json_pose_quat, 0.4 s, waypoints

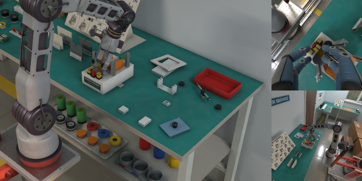R 685 16 121, -22 29 -93, 79 62 0, 30, tips 18 -23 147, 18 23 146, -18 23 147, -18 -24 147. Base. Camera -389 -1053 1100, 62 51 -59, 64 -76 2
{"arm": {"position": [0.685, 0.016, 0.121], "rotation": [0.168, -0.430, -0.883, -0.084], "gripper": 0.030, "thumb": [0.018, -0.023, 0.147], "index": [0.018, 0.023, 0.146], "middle": [-0.018, 0.023, 0.147], "ring": [-0.018, -0.024, 0.147]}, "base": [0.000, 0.000, 0.000]}

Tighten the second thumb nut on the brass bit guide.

{"arm": {"position": [0.681, 0.011, 0.122], "rotation": [0.185, -0.205, -0.960, -0.042], "thumb": [0.018, -0.023, 0.146], "index": [0.018, 0.023, 0.147], "middle": [-0.018, 0.024, 0.147], "ring": [-0.018, -0.023, 0.147]}}
